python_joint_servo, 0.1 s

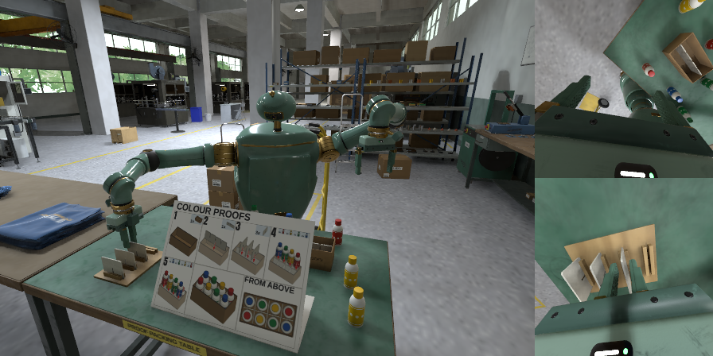R joints 117 92 -109 91 -124 106 -94, 394 -586 922, 0 0 -100, -87 50 0, 20. L joints 150 51 -115 103 163 -121 89, 447 274 1147, 0 0 -100, 0 -100 0, 110. Torso joints 268. Base. Camera 1319 -252 1432, -94 16 -31, 17 99 -1
right.servo_j([2.039, 1.599, -1.895, 1.587, -2.166, 1.856, -1.646])
right.gripper.move(0.020)
left.servo_j([2.610, 0.885, -2.015, 1.798, 2.848, -2.109, 1.552])
left.gripper.move(0.110)
torso.move(0.268)
base.move(0.000, 0.000, 0.000)

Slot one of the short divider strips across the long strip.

right.servo_j([2.030, 1.600, -1.901, 1.589, -2.157, 1.837, -1.637])
right.gripper.move(0.017)
